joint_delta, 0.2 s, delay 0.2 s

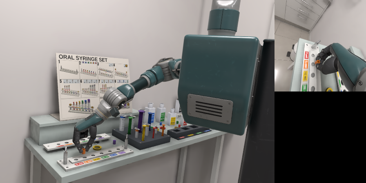R joints 84 36 -112 110 -135 38 -131, 488 21 50, 2 1 -100, 67 74 2, 3, tips 14 37 124, 24 58 126, 6 51 124, -10 40 60, -21 39 54. Torso joints 755. Base. Camera -87 645 411, 50 -85 -15, -85 -52 10

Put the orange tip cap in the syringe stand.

R498506498509496502502497t503508498i498492497r500501497l500501498 B500500500
